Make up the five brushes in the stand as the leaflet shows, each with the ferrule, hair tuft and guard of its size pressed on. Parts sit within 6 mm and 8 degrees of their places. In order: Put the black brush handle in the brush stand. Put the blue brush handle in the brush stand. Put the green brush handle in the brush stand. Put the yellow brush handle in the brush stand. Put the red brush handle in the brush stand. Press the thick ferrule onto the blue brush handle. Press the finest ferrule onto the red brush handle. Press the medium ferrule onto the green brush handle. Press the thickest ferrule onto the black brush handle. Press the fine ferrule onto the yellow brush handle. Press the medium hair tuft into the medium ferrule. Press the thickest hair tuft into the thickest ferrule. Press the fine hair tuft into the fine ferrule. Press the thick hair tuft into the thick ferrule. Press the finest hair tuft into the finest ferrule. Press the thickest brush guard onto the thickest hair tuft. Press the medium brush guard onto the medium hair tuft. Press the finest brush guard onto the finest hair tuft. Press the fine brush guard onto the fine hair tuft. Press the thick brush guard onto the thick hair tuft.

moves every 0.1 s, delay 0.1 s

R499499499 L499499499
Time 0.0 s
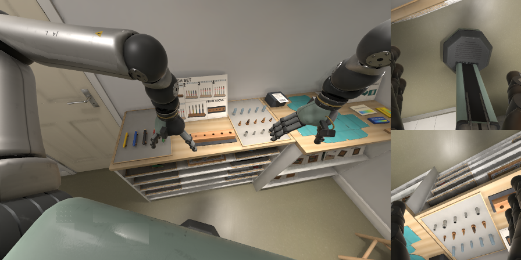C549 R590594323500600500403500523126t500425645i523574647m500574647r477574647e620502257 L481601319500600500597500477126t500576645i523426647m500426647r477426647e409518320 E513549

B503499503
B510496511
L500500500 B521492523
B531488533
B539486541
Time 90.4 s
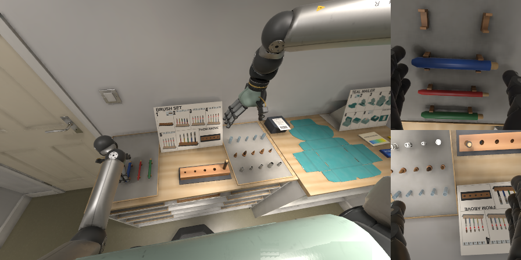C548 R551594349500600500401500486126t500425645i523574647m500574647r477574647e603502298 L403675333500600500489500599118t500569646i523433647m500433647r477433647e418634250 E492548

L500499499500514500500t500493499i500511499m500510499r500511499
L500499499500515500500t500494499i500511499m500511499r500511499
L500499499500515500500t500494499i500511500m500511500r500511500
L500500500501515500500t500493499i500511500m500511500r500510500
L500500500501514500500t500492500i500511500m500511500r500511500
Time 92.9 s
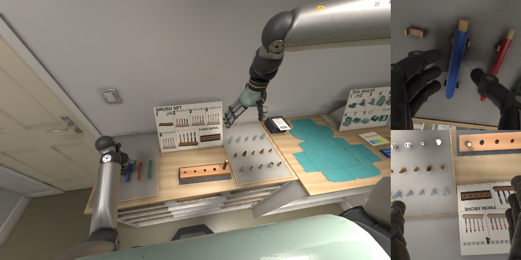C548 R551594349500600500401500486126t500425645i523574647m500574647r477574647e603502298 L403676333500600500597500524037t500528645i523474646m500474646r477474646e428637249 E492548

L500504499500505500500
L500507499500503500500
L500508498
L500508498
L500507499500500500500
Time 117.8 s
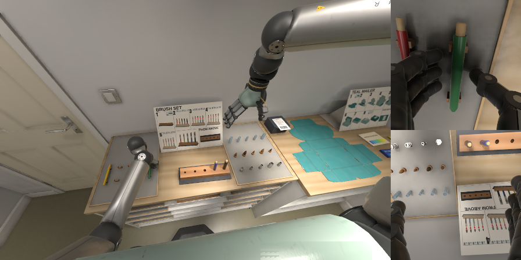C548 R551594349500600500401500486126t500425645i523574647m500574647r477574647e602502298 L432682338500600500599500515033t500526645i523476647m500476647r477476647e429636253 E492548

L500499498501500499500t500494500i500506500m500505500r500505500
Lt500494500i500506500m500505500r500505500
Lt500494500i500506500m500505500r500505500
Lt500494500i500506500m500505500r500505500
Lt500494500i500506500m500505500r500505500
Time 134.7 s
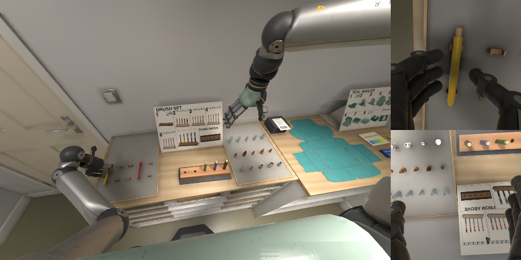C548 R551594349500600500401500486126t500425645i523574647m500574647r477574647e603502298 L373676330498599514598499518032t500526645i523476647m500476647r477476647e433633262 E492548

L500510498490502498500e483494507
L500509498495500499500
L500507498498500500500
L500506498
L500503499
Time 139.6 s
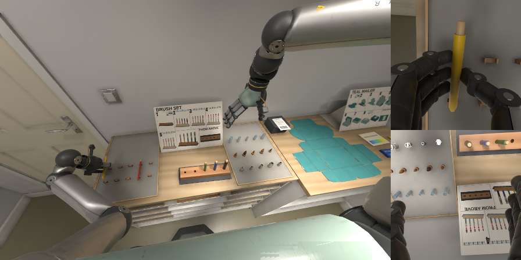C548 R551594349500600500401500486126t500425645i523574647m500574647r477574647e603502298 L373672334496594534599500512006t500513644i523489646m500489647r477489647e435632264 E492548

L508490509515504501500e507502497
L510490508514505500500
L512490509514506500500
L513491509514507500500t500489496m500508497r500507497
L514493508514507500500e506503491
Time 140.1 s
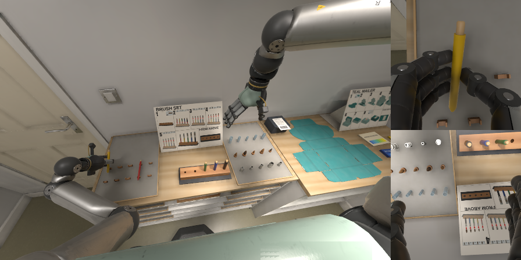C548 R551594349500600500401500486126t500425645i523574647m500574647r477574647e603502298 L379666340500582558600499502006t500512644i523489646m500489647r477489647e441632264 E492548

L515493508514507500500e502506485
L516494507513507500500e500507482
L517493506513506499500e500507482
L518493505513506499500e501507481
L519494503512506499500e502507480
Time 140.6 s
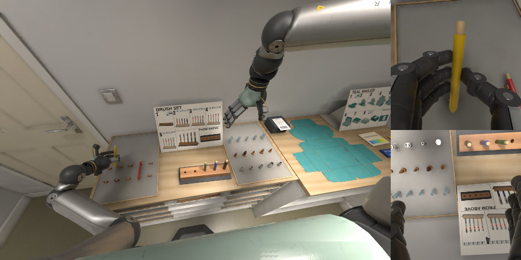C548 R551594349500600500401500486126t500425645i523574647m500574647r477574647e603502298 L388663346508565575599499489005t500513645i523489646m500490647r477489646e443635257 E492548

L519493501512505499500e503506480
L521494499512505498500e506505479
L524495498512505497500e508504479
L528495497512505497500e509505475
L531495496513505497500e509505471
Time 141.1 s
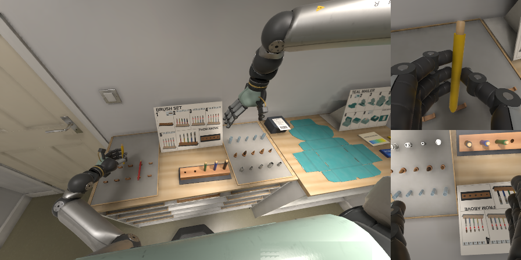C548 R551594349500600500401500486126t500425645i523574647m500574647r477574647e603502298 L400660347518547587598500480005t500513645i523489646m500490647r477489646e446639245 E492548

L534494494513505497500e510503469
L536494493512505497500e509502469
L537494491512505496500e509501469
L539495490512505496500e508500469
L541495490511505496500e506498467
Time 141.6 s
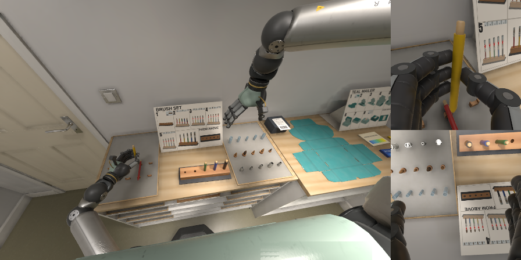C548 R551594350500600500401500486126t500425645i523574647m500574647r477574647e602502298 L420656344529525592596500470005t500513645i523489646m500490647r477489646e451640228 E492548

L542495489510505497500e506497470
L541496489509505497500e508496476
L540497490508505497500e507496479
L540498491507504497500e504496479
L539498491505504498500e501495479
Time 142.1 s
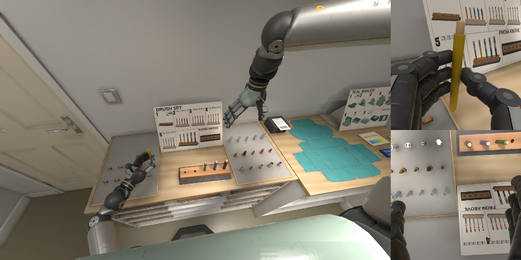C548 R551594350500600500401500486126t500425645i523574647m500574647r477574647e602502298 L443654339538508592592500462005t500513645i523489646m500490647r477489646e456638213 E492548

L537498491503504499500e500495481
L536499491502503499500e501495483
L535501492502503499500e500496485
L535501493502503499500e499497488
L535502494501503499500e499497489
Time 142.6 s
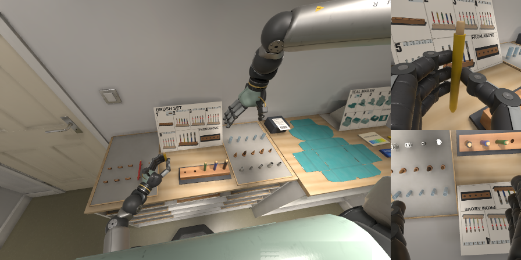C548 R551595350500600500401500486126t500425645i523574647m500574647r477574647e602502299 L463654335544502590590500456005t500512645i523489646m500490647r477489646e457636202 E492548

L534502493
L534504493501502500500e502497492
L535504493501503500500e498498493
L536505492e497498494
L536504492501502499500m500508496r500505498e499498495
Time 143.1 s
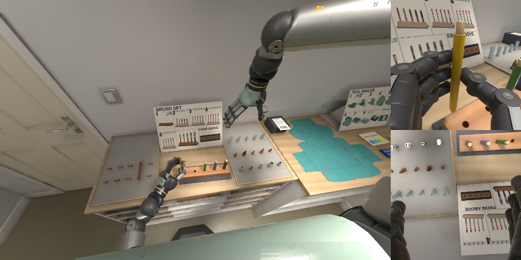C548 R551594350500600500401500486126t500425645i523574647m500574647r477574647e602502299 L483656332548501588588500452005t500512645i523489646m500490647r477490646e457634197 E492548

L532505493
L527505493500501500500e504499498
L520504494e498500498
L513502496500501500500
L506501498e497501501
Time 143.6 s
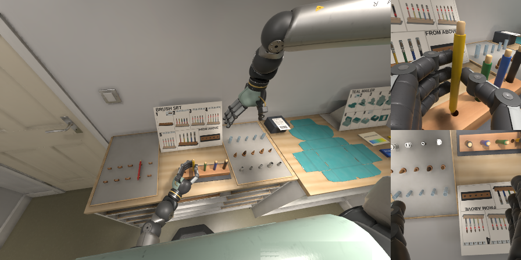C548 R551594350500600500401500486126t500425645i523574647m500574647r477574647e602502299 L498658329550500587587500450005t500512645i523490646m500490646r477490646e458633195 E492548

hold
hold
hold
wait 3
L498499499
hold
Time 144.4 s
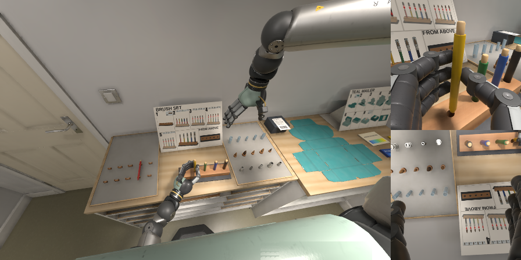C548 R551594350500600500401500486126t500425645i523574647m500574647r477574647e602502299 L499659329550500587587500450005t500512645i523490646m500490646r477490646e457633195 E492548

hold
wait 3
L500500500
L500501501
L499501501
L499501501
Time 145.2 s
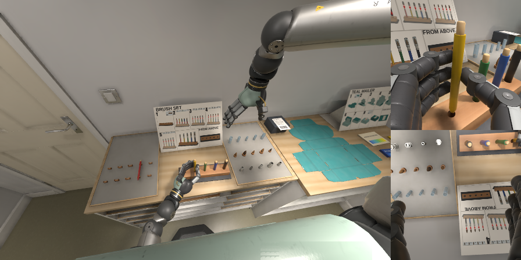C548 R551594350500600500401500486126t500425645i523574647m500574647r477574647e602502299 L499659329550500587587500450005t500512645i523490646m500490646r477490646e457633195 E492548

L499502501
L499503501
L499503500
L499503499
L499503499
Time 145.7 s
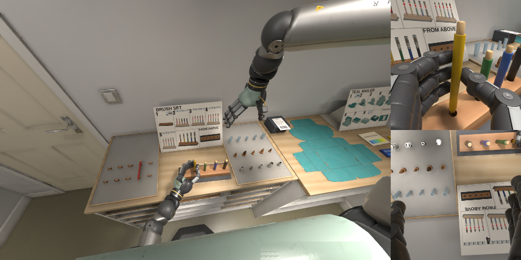C548 R551594350500600500401500486126t500425645i523574647m500574647r477574647e602502299 L499661330550500587587500450005t500512645i523490646m500490646r477490646e457634197 E492548

L500503499
L500504499
L499504499
L498504499
L499504499
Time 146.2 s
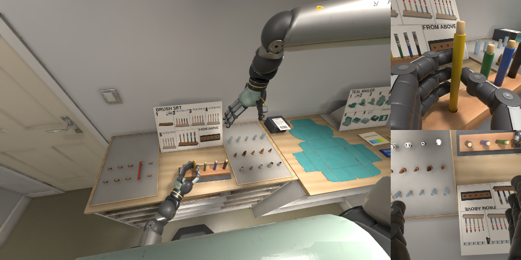C548 R551594350500600500401500486126t500425645i523574647m500574647r477574647e602502299 L499663330550500587587500450004t500512645i523490646m500490646r477490646e456634197 E492548

L499504499
L499505499
L499506499
L499505499
L499503499
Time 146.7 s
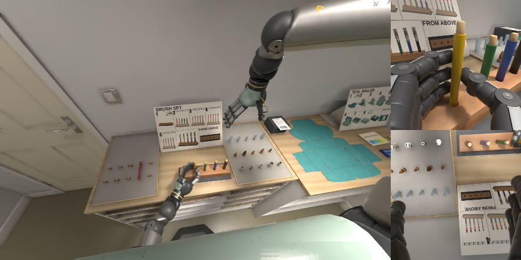C548 R551594350500600500401500486126t500425645i523574647m500574647r477574647e602502299 L499666330550500587587500450004t500512645i523490646m500490646r477490646e456635198 E492548

L499502499
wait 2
Lt500491496i500505498m500506498r500503499
Lt500496498i500502499m500502499r500501499
Lt500501500i500499500m500499500r500499500
hold
Lt500501500i500499500m500499500r500499500
Lt500501500i500499500r500499500
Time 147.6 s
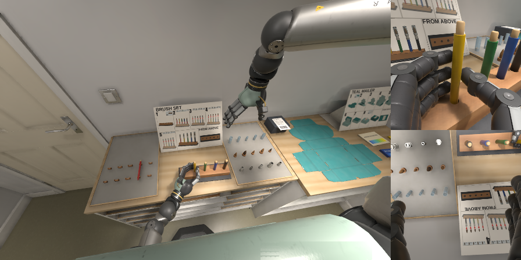C548 R551594350500600500401500486126t500425645i523574647m500574647r477574647e602502299 L499667330550500587587500450007t500514645i523489646m500489646r477489646e456635199 E492548

Lt500502500i500498500m500498500r500497500
Lt500506500i500494500m500494500r500494500
Lt500509500i500491500m500490500r500490500
Lt500509500i500491500m500491500r500491501
Lt500506500
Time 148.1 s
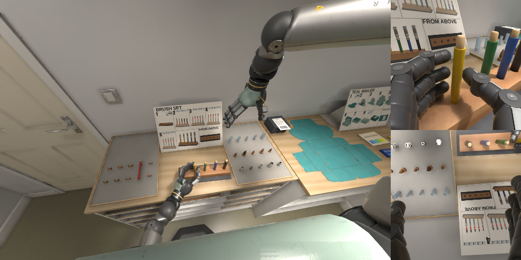C548 R551594350500600500401500486126t500425645i523574647m500574647r477574647e602502299 L499667330550500587587500450017t500519645i523483646m500484646r477483646e456635199 E492548

Lm500497500
hold
hold
hold
L498499497
L497499494
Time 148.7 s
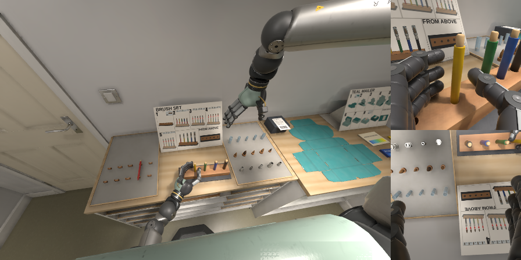C548 R551594350500600500401500486126t500425645i523574647m500574647r477574647e602502299 L499667330550500587587500450029t500524645i523477646m500478646r477477647e456635199 E492548

L494498489
L491497485
L491497485
L494497490
L497499494
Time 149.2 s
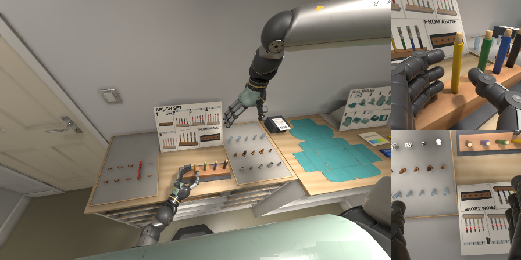C548 R551594350500600500401500486126t500425645i523574647m500574647r477574647e602502299 L496666325550500587587500450029t500524645i523477646m500478646r477477647e454633194 E492548

hold
hold
hold
L495497498500499500500
L489494496500497500500
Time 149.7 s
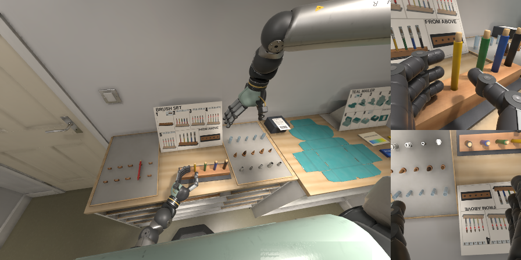C548 R551594350500600500401500486126t500425645i523574647m500574647r477574647e602502299 L495666324550500587587500450029t500524645i523477646m500478646r477477647e454633193 E492548

L481492494500495500500
L472490494499493500500
L464489497498492501500
L458489501497491501500
L455491506495490502500
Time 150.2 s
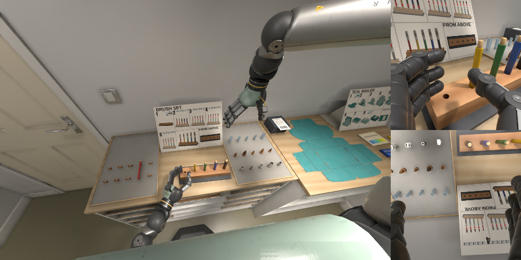C548 R551594350500600500401500486126t500425645i523574647m500574647r477574647e602502299 L483662322541502591591500459029t500524645i523477646m500478646r477477647e454629187 E492548

L456493510494491502500
L458494511493491502500
L461495511492491502500
L465498511491490502500
L468500513490489502500
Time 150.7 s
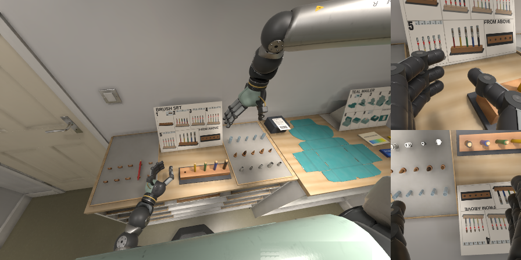C548 R551594350500600500401500486126t500425645i523574647m500574647r477574647e602502299 L460659327525515596597499475029t500524645i523477646m500478646r477477647e454629186 E492548

L469500515489489501500
L470499517488489501500e503507518
L470499518487488501500e497510521
L471500518486488501500
L473502516486489500500
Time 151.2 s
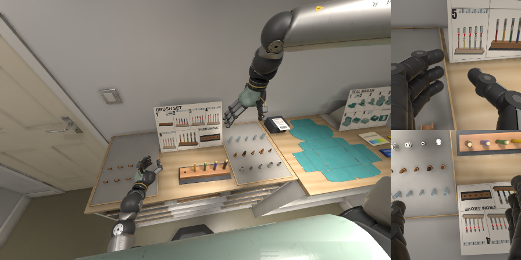C548 R551595350500600500401500486126t500425645i523574647m500574647r477574647e602502299 L442660337504536593600499496029t500524645i523477646m500478646r477477647e456633194 E492548

L475501515485490500500
L477502512485492500500e492510532
L480502509485494499500e479510529
L481503504485495499500
L484503500485497498500
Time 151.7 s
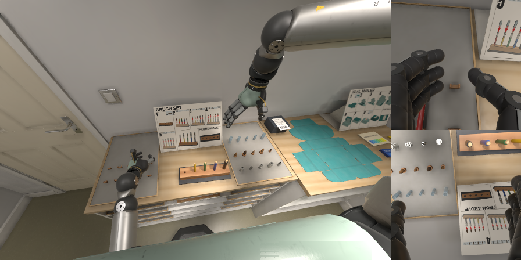C548 R551594350500600500401500486126t500425645i523574647m500574647r477574647e602502298 L429662344490560579599499512029t500524645i523477646m500478646r477477647e454638210 E492548

L486504497484499498500
L486505496484499498500
L486507494484499498500
L487508493484500498500
L489510493484501498500
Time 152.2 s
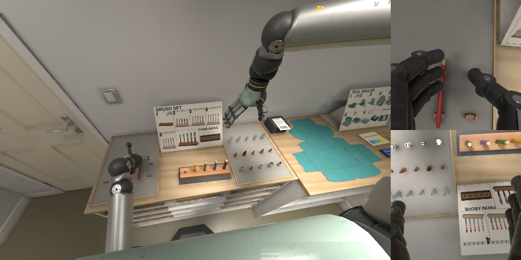C548 R551594350500600500401500486126t500425645i523574647m500574647r477574647e602502298 L421665342491581559599500516029t500524645i523477646m500478646r477477647e448640223 E492548

L490511493484501497500
L492512493483500497500
L495512494483500497500
L496511495484500498500
L498511495483500498500
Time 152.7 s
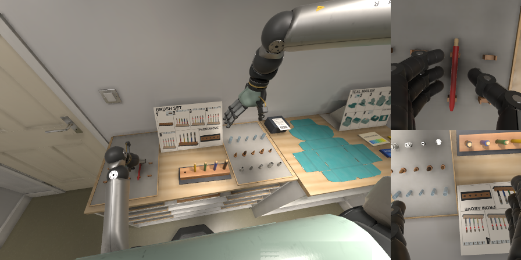C548 R551594349500600500401500486126t500425645i523574647m500574647r477574647e602502298 L417672338496595531599500515029t500524645i523477646m500478646r477477647e441640236 E492548

L500512495482500497500
L501513495484500497500
L500512496489500498500
L499510498494500499500
L500507499497500500500
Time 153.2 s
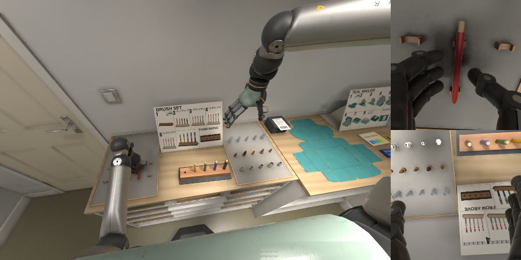C548 R551594349500600500401500486126t500425645i523574647m500574647r477574647e603502298 L417679335500600503599500515029t500524645i523477646m500478646r477477647e436638247 E492548

L500506499
L500504499
L500502499
hold
hold
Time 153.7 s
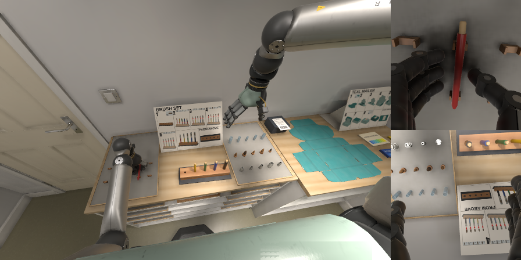C548 R551594349500600500401500486126t500425645i523574647m500574647r477574647e603502298 L417682336500600500599500515029t500524645i523477646m500478646r477477647e435638248 E492548

hold
L500500499t500497500i500503500m500503500r500504500
L501500499t500495500i500504500m500504500r500505500
L501500499500500499500i500504500m500504500r500505500
L501500498t500495500i500504500m500504500r500505500
Lt500495500i500504500m500504500r500505500
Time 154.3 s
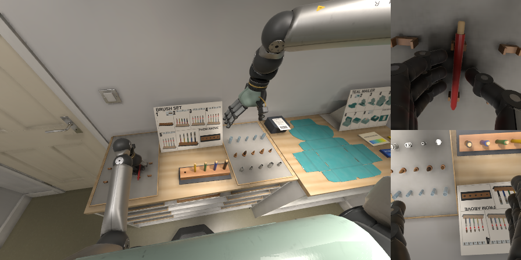C548 R551594349500600500401500486126t500425645i523574647m500574647r477574647e603502298 L418683336501600500599499515022t500520645i523481646m500481646r477482647e436638248 E492548

Lt500495500i500504500m500504500r500505500
Lt500495500i500504500m500504500r500505500
Lt500495500i500504500m500504500r500505500
Lt500495500i500504500m500504500r500505500
Lt500495500i500505500m500504500r500503500
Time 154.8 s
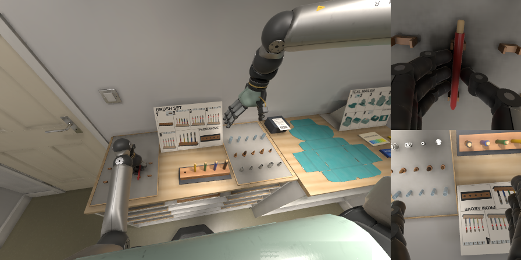C548 R551594349500600500401500486126t500425645i523574647m500574647r477574647e603502298 L418683335501600500599499515010t500514645i523487646m500487646r477488647e436638248 E492548

Lt500501500i500505500m500505500r500501499
Lt500498499i500501500m500501500r500503499
Lt500494497i500501499m500501499r500505498
Lt500489496i500503498m500503498r500507498
Lt500488495i500504498m500504498
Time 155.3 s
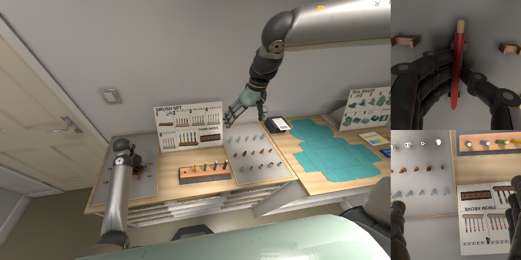C548 R551594349500600500401500486126t500425645i523574647m500574647r477574647e603502298 L418683335501600500599499515007t500513645i523489647m500489647r477490647e436638248 E492548

Li500505498m500505498
Lr500507497
hold
hold
Le505500503
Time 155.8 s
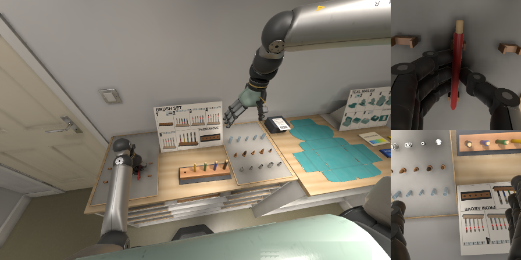C548 R551594349500600500401500486126t500425645i523574647m500574647r477574647e603502298 L418683335501600500599499515005t500512645i523489646m500489646r477490647e436638248 E492548

Le509499504
Le509499505
Le508499506
Le508499506
Le507498507
